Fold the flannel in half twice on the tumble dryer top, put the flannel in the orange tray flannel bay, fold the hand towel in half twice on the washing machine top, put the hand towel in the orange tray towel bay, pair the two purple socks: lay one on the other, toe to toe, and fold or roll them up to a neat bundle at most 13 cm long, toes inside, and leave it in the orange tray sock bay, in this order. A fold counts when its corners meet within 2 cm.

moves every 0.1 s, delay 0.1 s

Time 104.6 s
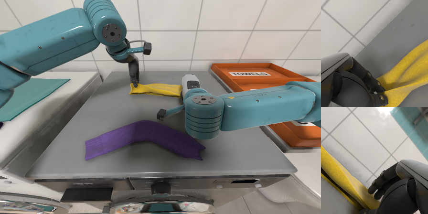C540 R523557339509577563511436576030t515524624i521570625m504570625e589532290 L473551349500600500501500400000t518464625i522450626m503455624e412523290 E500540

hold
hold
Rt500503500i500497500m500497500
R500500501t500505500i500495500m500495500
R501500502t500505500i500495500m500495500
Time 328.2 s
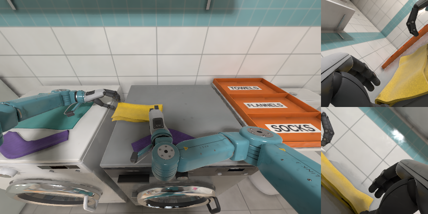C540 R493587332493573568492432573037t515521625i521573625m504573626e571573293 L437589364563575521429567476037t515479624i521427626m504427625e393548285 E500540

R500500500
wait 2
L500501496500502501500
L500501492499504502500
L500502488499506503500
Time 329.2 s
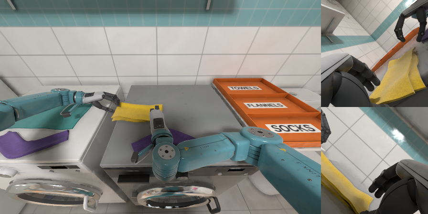C540 R493587332493573568492432573037t515521625i521573625m504573626e571573293 L437591357560579511422561486037t515479624i521427626m504427625e393546286 E500540

L502508485499505502500
L503510485
L506510487
L507506492
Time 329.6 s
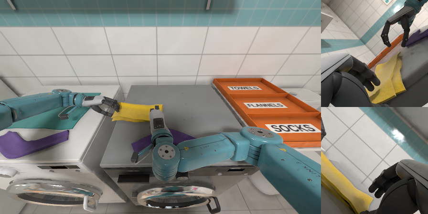C540 R493587332493573568492432573037t515521625i521573625m504573626e571573293 L439595351558581507420559491037t515479624i521427626m504427625e389546283 E500540

L508502497e499496500
hold
hold
hold
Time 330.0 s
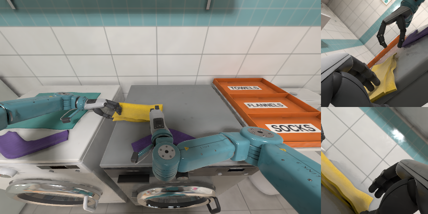C540 R493587332493573568492432573037t515521625i521573625m504573626e571573293 L441596349558581507420559491037t515479624i521427626m504427625e389544283 E500540

hold
L500499500
L500497499
L501495498
L502494498
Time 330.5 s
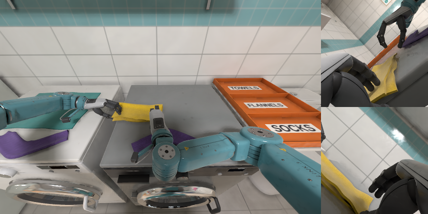C540 R493587332493573568492432573037t515521625i521573625m504573626e571573293 L441595349558581507420559491037t515479624i521427626m504427625e388544282 E500540

L502493500
L502492500
L502493500
L503494500
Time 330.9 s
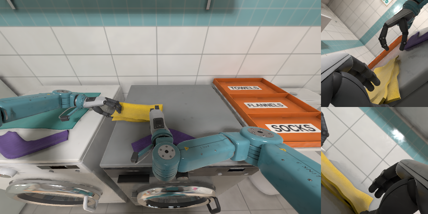C540 R493587332493573568492432573037t515521625i521573625m504573626e571573293 L442592348558581507420559490037t515479624i521427626m504427625e388542281 E500540

L503495500
L502496500
L501498500
hold
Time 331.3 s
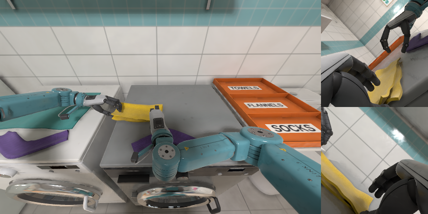C540 R493587332493573568492432573037t515521625i521573625m504573626e571573293 L443590348558581507420559491037t515479624i521427626m504427625e387541281 E500540

hold
L499499500
L498498500
L497498500
L497498500
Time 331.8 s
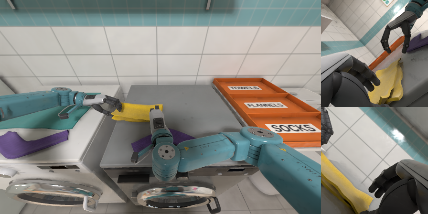C540 R493587332493573568492432573037t515521625i521573625m504573626e571573293 L442589349558581507420559491037t515479624i521427626m504427625e387541281 E500540

L497498500
L497498500
hold
hold
